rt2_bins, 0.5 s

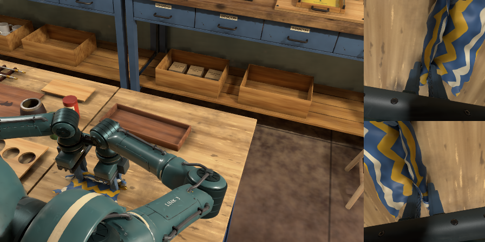R 446 -39 18, 10 0 -99, 99 0 10, 14. L 444 73 19, 10 0 -99, -99 0 -10, 15. Base. Camera -148 -415 816, 74 23 -63, 33 -94 4

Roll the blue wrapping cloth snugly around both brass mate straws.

0 127 128 132 128 79 128 232 126 128 132 127 78 129 230 128 128 128
